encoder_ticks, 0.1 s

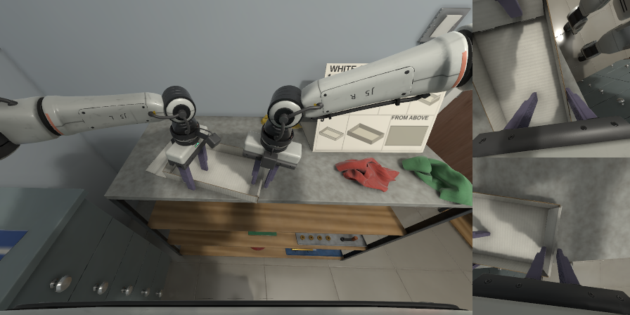R joints 115 22 -124 106 -72 58 89, 423 -74 931, 2 7 -100, -29 -96 -8, 28. L joints 89 32 -97 98 -91 84 -45, 456 126 910, -2 1 -100, -93 36 2, 73. Torso joints 386. Base. Head 0 49. Camera 147 0 1352, 66 0 -75, 0 -100 0
3356,2301,636,3257,1228,2704,3063,28,3066,2409,945,3163,1017,3004,1535,73,386,0,0,2048,2048,2601

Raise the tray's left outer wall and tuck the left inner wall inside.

3351,2287,632,3247,1229,2715,3064,20,3058,2401,939,3147,1024,3008,1524,73,385,0,0,2048,2050,2600
